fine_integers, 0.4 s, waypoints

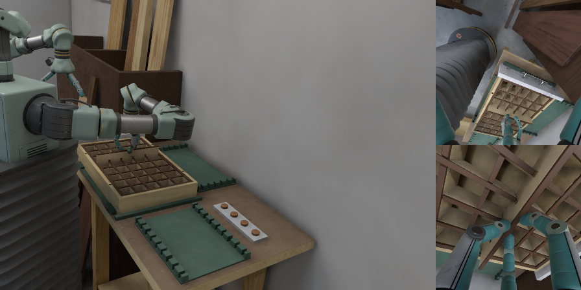R 434 -152 103, 6 9 -99, 48 87 11, 21, tips 0 -5 146, 22 14 147, -22 13 148. L 445 210 265, 0 -1 -100, 89 45 0, 142, tips 0 109 127, 95 -55 129, -95 -55 129. Base. Camera -691 -1046 715, 85 38 -37, 44 -89 11
43430,-15155,10270,7718,29997,1587,2121,0,-451,14591,2175,1384,14700,-2166,1350,14766,44463,20993,26464,16490,26702,-68,14210,0,10919,12702,9487,-5488,12902,-9489,-5484,12902,0,0,0

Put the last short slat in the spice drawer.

43372,-15068,10004,7724,29996,1589,1821,0,1028,13708,2047,63,14384,-1956,-43,14432,44446,20989,26470,16490,26704,-62,14210,0,10930,12690,9573,-5547,12802,-9575,-5543,12802,3,5,2
